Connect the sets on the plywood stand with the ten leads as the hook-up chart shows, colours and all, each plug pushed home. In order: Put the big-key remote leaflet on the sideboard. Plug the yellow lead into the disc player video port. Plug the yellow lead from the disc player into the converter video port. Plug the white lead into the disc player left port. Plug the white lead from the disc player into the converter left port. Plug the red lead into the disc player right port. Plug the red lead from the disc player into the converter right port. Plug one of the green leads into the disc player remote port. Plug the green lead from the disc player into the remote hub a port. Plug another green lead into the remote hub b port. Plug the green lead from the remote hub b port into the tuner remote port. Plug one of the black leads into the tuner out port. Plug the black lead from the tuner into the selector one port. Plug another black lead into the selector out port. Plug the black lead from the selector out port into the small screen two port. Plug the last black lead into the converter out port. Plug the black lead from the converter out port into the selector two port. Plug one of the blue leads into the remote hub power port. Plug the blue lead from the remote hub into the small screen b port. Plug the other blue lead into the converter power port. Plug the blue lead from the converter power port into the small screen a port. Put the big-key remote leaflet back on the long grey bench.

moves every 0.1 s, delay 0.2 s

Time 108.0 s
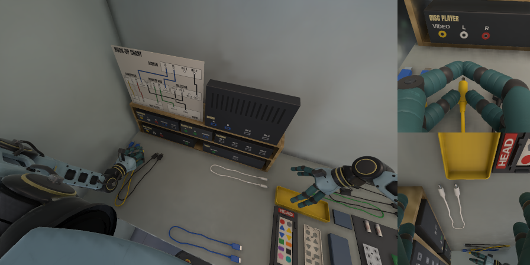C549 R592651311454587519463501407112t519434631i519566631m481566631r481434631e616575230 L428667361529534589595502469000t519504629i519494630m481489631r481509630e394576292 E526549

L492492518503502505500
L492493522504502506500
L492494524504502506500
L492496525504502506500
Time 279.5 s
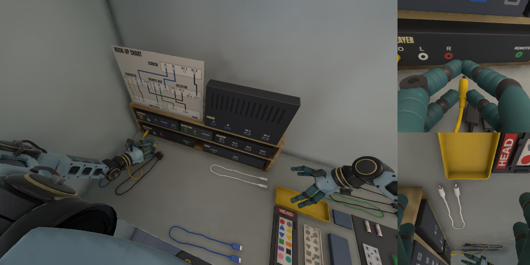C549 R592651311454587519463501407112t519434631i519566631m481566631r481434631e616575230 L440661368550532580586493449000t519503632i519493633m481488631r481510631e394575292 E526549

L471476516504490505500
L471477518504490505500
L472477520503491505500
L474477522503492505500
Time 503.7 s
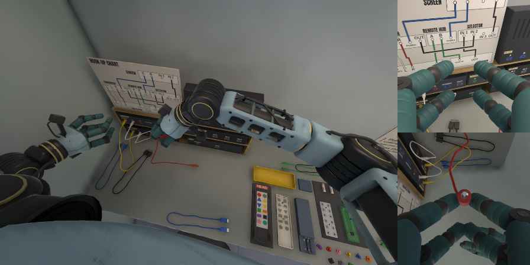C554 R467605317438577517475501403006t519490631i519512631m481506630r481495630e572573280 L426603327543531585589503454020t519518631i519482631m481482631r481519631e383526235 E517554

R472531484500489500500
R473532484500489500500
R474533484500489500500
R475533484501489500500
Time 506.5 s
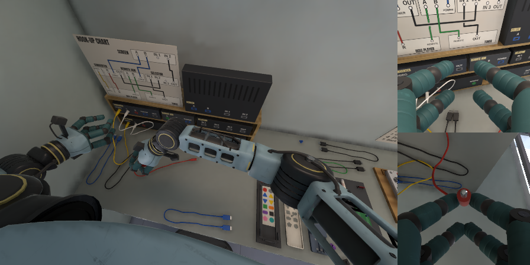C554 R447631306436577499503501400007t519489631i519512631m481506630r481494631e552581277 L426604327543531585589503454020t519518631i519482631m481482631r481519631e383526236 E517554

R500528498e499529500 L501528499e500529500
R501528498e499530500 L501528498e500530500
R501528498e499529500 L501528498e500529500
R501528499e499529500 L501528498e500529500
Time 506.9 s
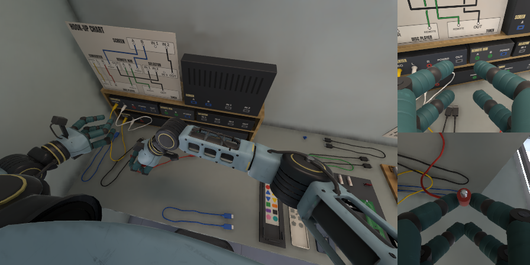C554 R447631305436577499503501400007t519489631i519512631m481506630r481494631e552581277 L426604328543531585589503454020t519518631i519482631m481482631r481519631e383526237 E517554

R501528499e499529500 L501528499e500529501
R501528499e499529500 L501528499e500529500
R501526499e499528501 L501525499e501527499
R501521499e500525501 L501520499e502524497
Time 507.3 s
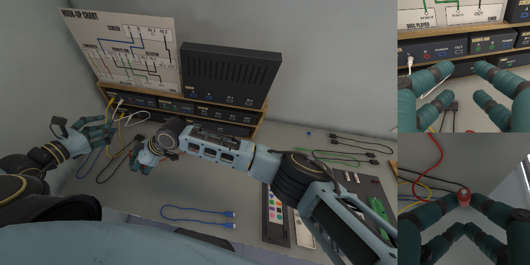C554 R447630306436577499503501400007t519489631i519512631m481506630r481494631e552581277 L426604327543531585589503454020t519518631i519482631m481482631r481519631e383526236 E517554

R501514499e500518501 L501514499e502517497
Re499509501
hold
hold
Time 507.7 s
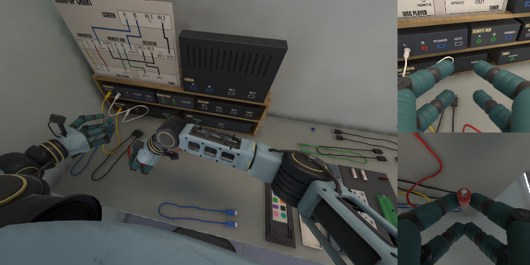C554 R447629306436577499503501400007t519489631i519512631m481506630r481494631e553582278 L426602328543531585589503454020t519518631i519482631m481482631r481519631e383526235 E517554

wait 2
R501500498
R503502498
R505503497500499501500
R506504497
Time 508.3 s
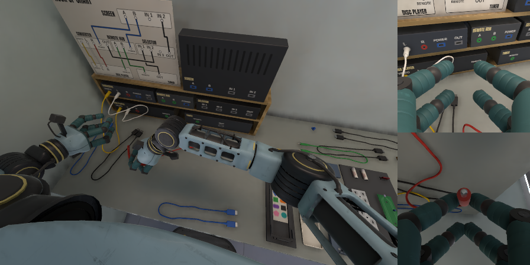C554 R447629306436577499503501400007t519489631i519512631m481506630r481494631e553582278 L426603328543531585589503454020t519518631i519482631m481482631r481519631e383526235 E517554

R507505498
R506505498i501493497
R506505498
R506505498
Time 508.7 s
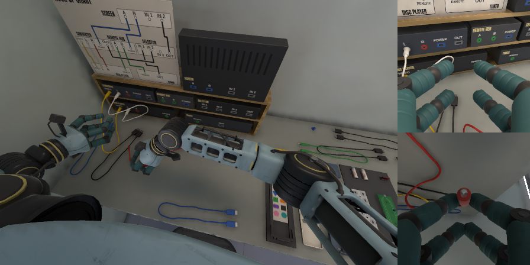C554 R448630305435576498504501400007t519489631i519512631m481506630r481494631e554583277 L426603328543531585589503454020t519518631i519482631m481482631r481519631e383526236 E517554

R506505498501499501500
R506504498
R506504498
R506504498
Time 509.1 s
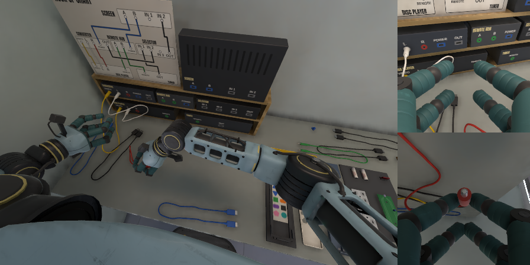C554 R450632305435576498504501400008t519489631i519513631m481506630r481494631e556584277 L426603328543531585589503454020t519518631i519482631m481482631r481519631e383526236 E517554

R506505498
R506505498500499500500
R507504498
R507504498500499501500
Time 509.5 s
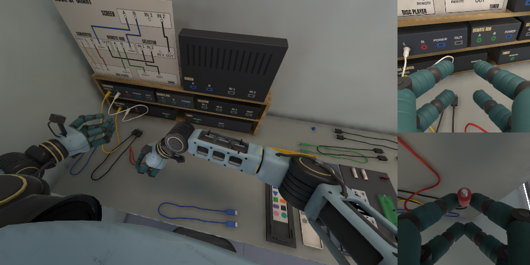C554 R452633305435576498505502400008t519489631i519513631m481506630r481494631e558585276 L426603328543531585589503454020t519518631i519482631m481482631r481519631e383526236 E517554

R507504498
R507504498
R508504497
R507504497 L500499498
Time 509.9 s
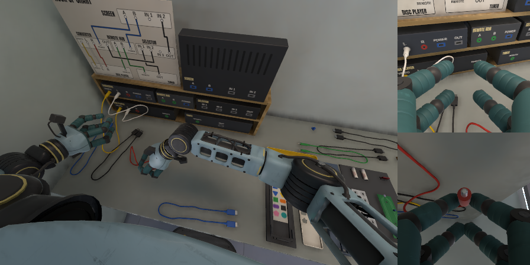C554 R454635304434575497506502400008t519489631i519513631m481506630r481494631e559586276 L426603328543531585589503454020t519518631i519482631m481482631r481519631e383526236 E517554

R507504498500499500500
R507504498500499501500
R507504498
R507504498
